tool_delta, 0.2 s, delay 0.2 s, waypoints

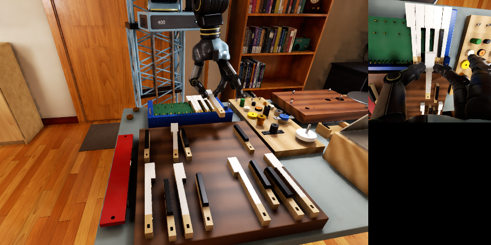R 95 252 644, 8 100 2, 98 -9 17, 17, tips 0 -22 175, 30 99 175, 0 18 178, -30 96 176. Camera 337, 1 51 86, 100 -1 0

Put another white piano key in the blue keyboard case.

R543470498500500500486t500512495i500497501m500481492r500499500
